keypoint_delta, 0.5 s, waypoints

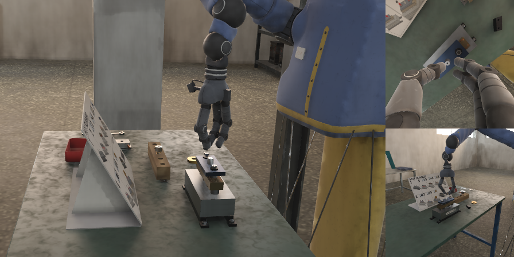R 74 409 1261, 0 100 -1, 59 0 81, 16, tips 0 -20 177, 15 19 178, -15 18 178. Base. Camera 604, 2 29 96, 100 -5 0

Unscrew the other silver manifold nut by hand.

R503504486481500529520500469t500500500i500500500m500500500 B500500500
